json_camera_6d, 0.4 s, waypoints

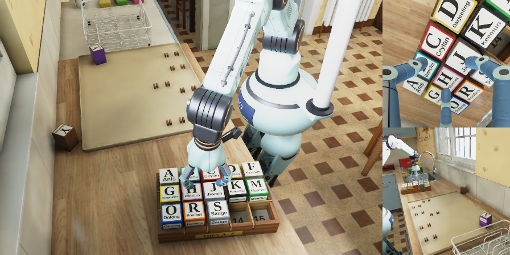R 33 124 811, -2 63 77, 9 77 -63, 67, tips 0 -41 146, 36 20 146, -36 20 147. Base. Camera 764, 0 -73 -68
{"arm": {"position": [0.033, 0.124, 0.811], "rotation": [0.995, -0.060, 0.075, 0.094, 0.771, -0.630], "gripper": 0.067, "thumb": [0.000, -0.041, 0.146], "index": [0.036, 0.020, 0.146], "middle": [-0.036, 0.020, 0.147]}, "base": [0.000, 0.000, 0.000]}

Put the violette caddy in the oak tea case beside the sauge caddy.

{"arm": {"position": [-0.044, 0.033, 0.904], "rotation": [0.985, -0.109, 0.133, 0.165, 0.820, -0.548], "gripper": 0.074, "thumb": [0.000, -0.045, 0.146], "index": [0.039, 0.022, 0.146], "middle": [-0.039, 0.022, 0.147]}, "base": [0.000, 0.000, 0.000]}
